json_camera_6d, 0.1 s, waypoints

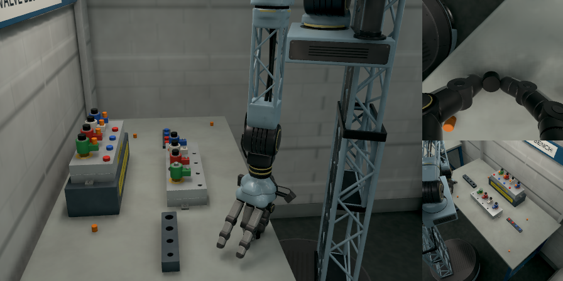R 125 249 1103, -1 92 38, -62 29 -73, 20, tips 0 -25 176, 30 121 161, 0 19 178, -30 122 160. Base. Camera 684, 1 -92 -39
{"arm": {"position": [0.125, 0.249, 1.103], "rotation": [0.782, 0.249, -0.571, -0.623, 0.292, -0.726], "gripper": 0.020, "thumb": [0.000, -0.025, 0.176], "index": [0.030, 0.121, 0.161], "middle": [0.000, 0.019, 0.178], "ring": [-0.030, 0.122, 0.160]}, "base": [0.000, 0.000, 0.000]}

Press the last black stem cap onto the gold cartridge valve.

{"arm": {"position": [0.124, 0.251, 1.104], "rotation": [0.783, 0.249, -0.570, -0.622, 0.285, -0.729], "gripper": 0.006, "thumb": [0.000, -0.022, 0.176], "index": [0.030, 0.119, 0.162], "middle": [0.000, 0.014, 0.177], "ring": [-0.030, 0.117, 0.163]}, "base": [0.000, 0.000, 0.000]}
